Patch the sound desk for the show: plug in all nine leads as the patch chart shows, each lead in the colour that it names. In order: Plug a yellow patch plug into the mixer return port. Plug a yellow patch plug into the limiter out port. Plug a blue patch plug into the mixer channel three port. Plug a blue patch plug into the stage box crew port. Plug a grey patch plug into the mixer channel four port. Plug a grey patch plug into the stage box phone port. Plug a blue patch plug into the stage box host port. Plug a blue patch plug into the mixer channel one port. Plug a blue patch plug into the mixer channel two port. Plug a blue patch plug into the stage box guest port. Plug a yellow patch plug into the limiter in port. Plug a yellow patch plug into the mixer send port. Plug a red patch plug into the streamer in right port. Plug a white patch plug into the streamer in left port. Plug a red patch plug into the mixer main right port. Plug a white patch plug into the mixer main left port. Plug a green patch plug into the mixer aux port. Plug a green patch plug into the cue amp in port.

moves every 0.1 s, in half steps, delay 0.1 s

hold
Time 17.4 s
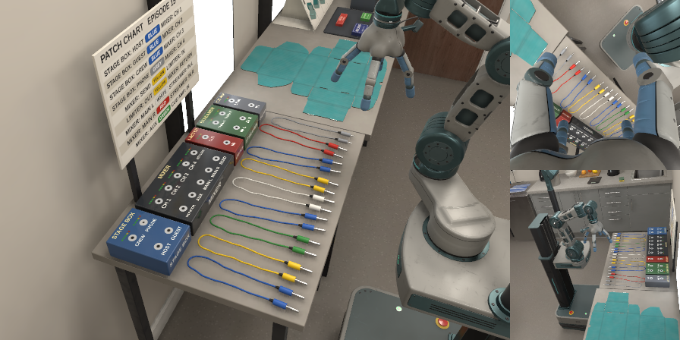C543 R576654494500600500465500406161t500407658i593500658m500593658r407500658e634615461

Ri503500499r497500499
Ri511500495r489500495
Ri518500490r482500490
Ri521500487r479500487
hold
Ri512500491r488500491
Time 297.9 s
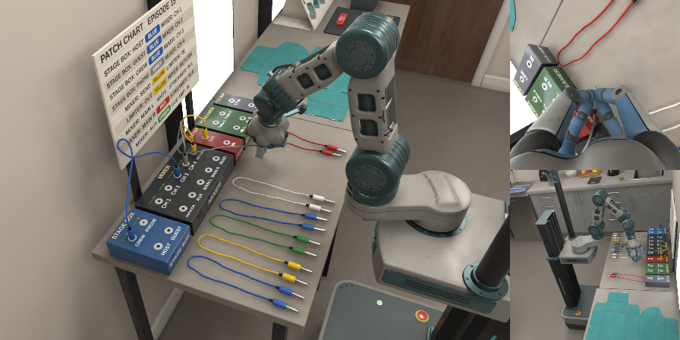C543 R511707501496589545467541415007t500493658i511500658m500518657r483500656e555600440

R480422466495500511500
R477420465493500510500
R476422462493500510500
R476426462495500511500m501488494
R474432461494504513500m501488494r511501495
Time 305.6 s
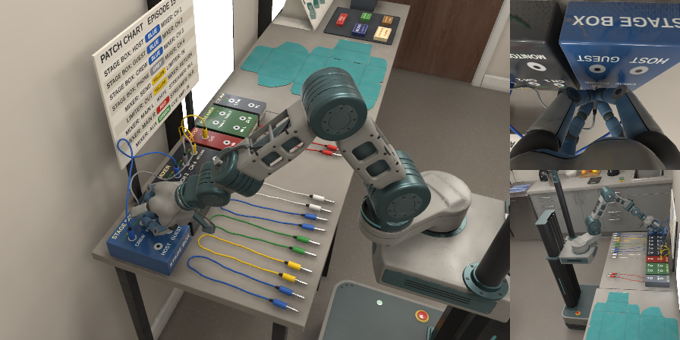C543 R440705429434569528428452449006t500493658i511500658m500518656r483500656e535611410

R500504500m503488494r510503495
R499506502m503488494r510503495
R499506502m503488494r510503495
R500506500m503488494r510503495
R500508500501500498500m503488494r510503495
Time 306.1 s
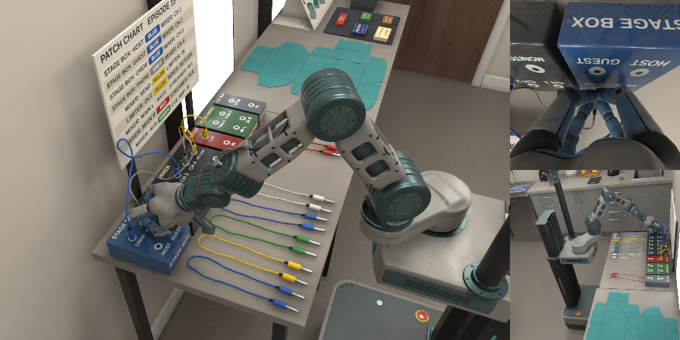C543 R440706429433569528429452449006t500493658i511500658m500518656r483500656e534611410

R500510500m503488494r510503495
R500500500500500500500m503488494r510503495
Rm503488494r510503495
Rm503488494r510503495
Rm503488494r510503495
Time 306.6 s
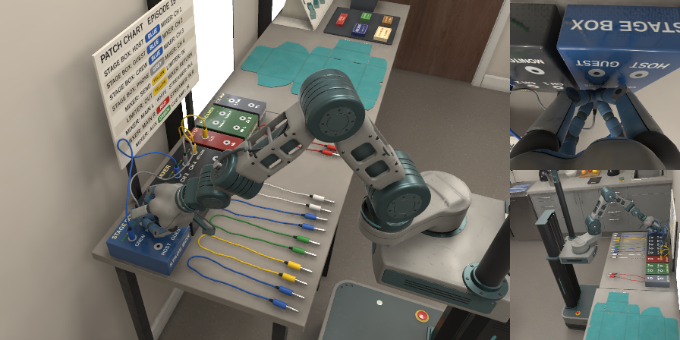C543 R440707429433569529429452449006t500493658i511500658m500518656r483500656e534612410

Rm503488494r510504495
Rm503488494r510504495
R500496500500500500500t500506497i491500496m502493497r505502498
Rt500501500i499500500m500499500r501500500
Rt500498500i502500500m500502500r498500500
Rt500496499i504500499m500504499r496500499
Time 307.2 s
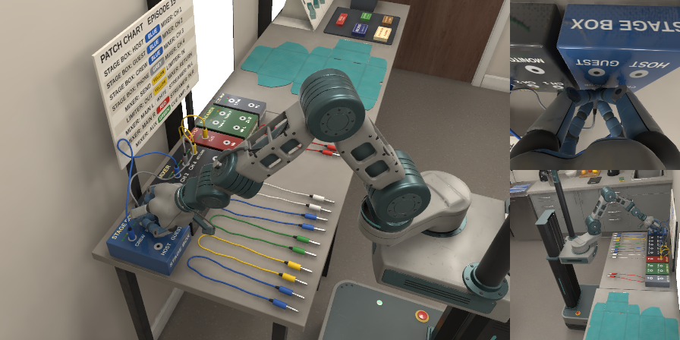C543 R440706429434569529428453449008t500492658i512500659m500519657r482500657e534611410

Rt500487500i509500499m500509500r491500500
R502502501t500489499i507500499m500511500r489500500
Rm500508501r493500501
Rm500500501r501500501
R499496502m500494501r506500501
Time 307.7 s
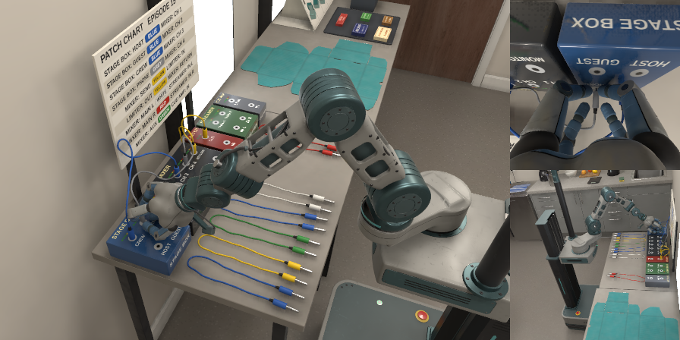C543 R440706429433569529429452449032t500479657i520500658m500530657r472500657e534611410

R497490501m500491500r507500500
R495484502m500493500
R497482501
R499486502
hold
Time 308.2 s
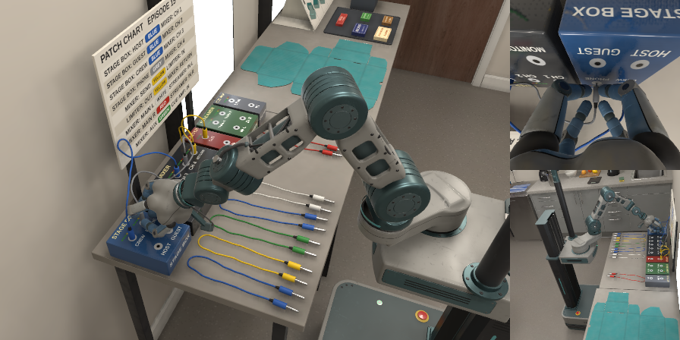C543 R439703429434569529428452449024t500479657i521500658m500521657r479500657e536610410

hold
R500500500t500504500i495500500m500495500r504500500
hold
Rt500505500i494500500m500495500r505500500
Rt500505500i494500500m500495500r505500500
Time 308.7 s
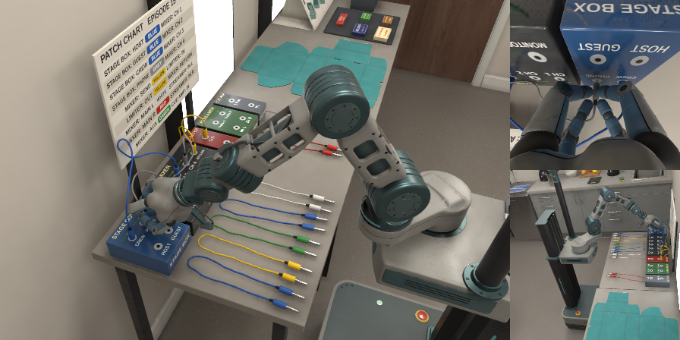C543 R439702429434569529428452449016t500483657i517500658m500517658r482500657e536610410

Rt500505500i494500500m500495500r505500500
R500500500t500505500i494500500m500500499r499500500
Rt500505500i499500499m500500499r499500499
Rt500505500
Rt500502499i495500498m500496499r505500499
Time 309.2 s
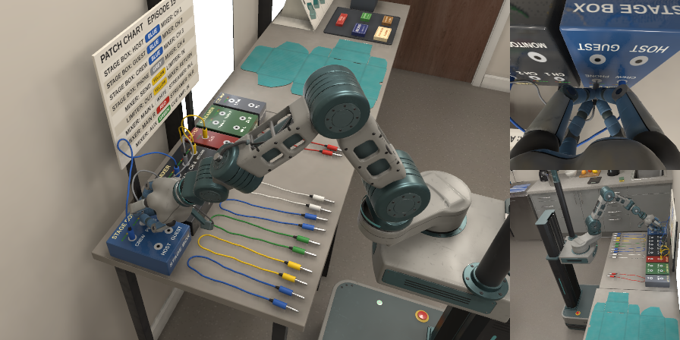C543 R439702429434569529428452449008t500489658i513500658m500516658r482500658e536610410

Rt500504497i489500495m500490496r510500496
Ri489500495r510500496
Rt500505497i489500495m500489495r511500495
Rt500506497i488500494m500488494r512500494
Ri487500494m500487494r513500494
R499506502t500507496i486500493m500486493r514500493
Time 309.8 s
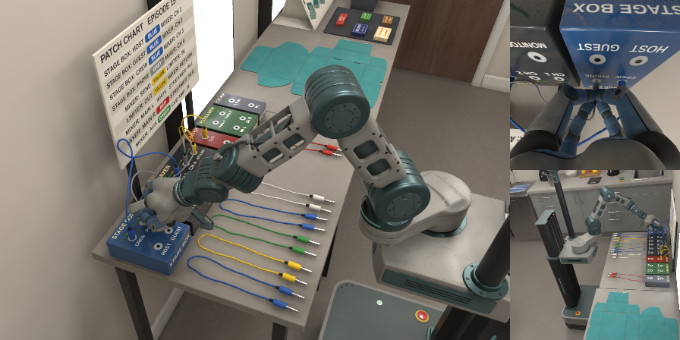C543 R439702429434569529428452449005t500492656i509500657m500515658r485500657e536610410

R499512502t500507496i485500492m500485492r515500492
R499516502t500505497i488500493m500487493r512500494
R501516503t500502499i492500496m500491496r508500496
R501516503
R499516502
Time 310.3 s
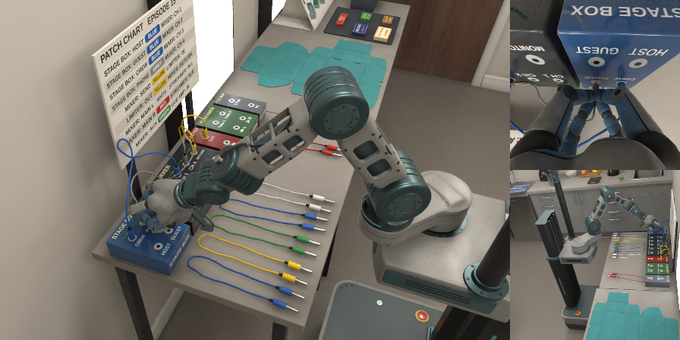C543 R439703429433568529429452449004t500492656i509500657m500515658r485500658e535610410

R499516502
R501518503
hold
hold
R501518503
hold
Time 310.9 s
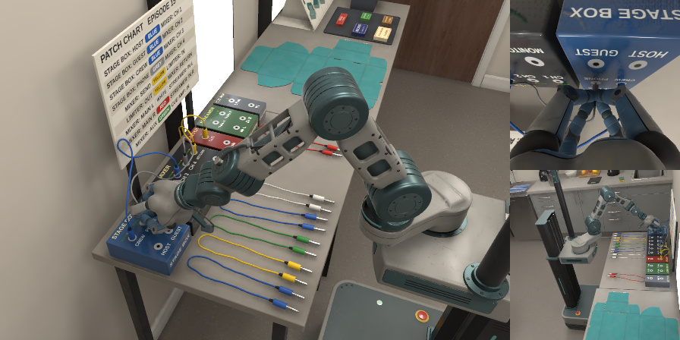C543 R440704429432568529429451449004t500492656i508500657m500515658r485500657e535611410

R501518503
hold
R501520503
hold
R501514503
